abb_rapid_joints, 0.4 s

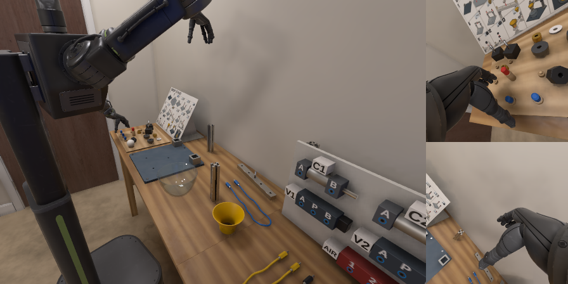R joints 134 41 -103 101 94 -81 60, 518 -140 582, 0 0 -100, 100 0 0, 81, tips 13 -10 103, 18 89 104, 3 89 105, -11 90 102, -24 88 86. L joints 66 81 -123 107 -5 -35 112, 369 430 62, 0 0 -100, -96 -28 0, 81, tips 13 10 103, 18 -89 104, 3 -90 105, -11 -90 102, -24 -88 86. Torso joints 850. Base. Camera -139 -853 590, 65 62 -44, 69 -72 2
T_ROB_R: MoveAbsJ [134.2,40.5,-102.9,101.2,93.8,-80.9,59.8], vmax, fine, tool0;
T_ROB_R: g_MoveTo 80.6;
T_ROB_R: Set_thumb [12.5,-10.3,103.3];
T_ROB_R: Set_index [17.8,89.0,104.3];
T_ROB_R: Set_middle [3.3,89.5,105.3];
T_ROB_R: Set_ring [-10.6,89.9,102.2];
T_ROB_R: Set_little [-23.7,87.8,85.8];
T_ROB_L: MoveAbsJ [65.5,81.1,-123.4,107.2,-4.7,-34.6,112.3], vmax, fine, tool0;
T_ROB_L: g_MoveTo 80.6;
T_ROB_L: Set_thumb [12.6,10.4,103.3];
T_ROB_L: Set_index [17.7,-89.1,104.2];
T_ROB_L: Set_middle [3.3,-89.6,105.2];
T_ROB_L: Set_ring [-10.5,-90.1,102.1];
T_ROB_L: Set_little [-23.6,-87.9,85.7];
Set_torso [849.6];
Set_base [0.0,0.0,0.0];

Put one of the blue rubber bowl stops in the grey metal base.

T_ROB_L: MoveAbsJ [64.8,80.5,-123.1,106.7,-5.1,-34.7,113.2], vmax, fine, tool0;
Set_base [-0.1,0.1,0.0];
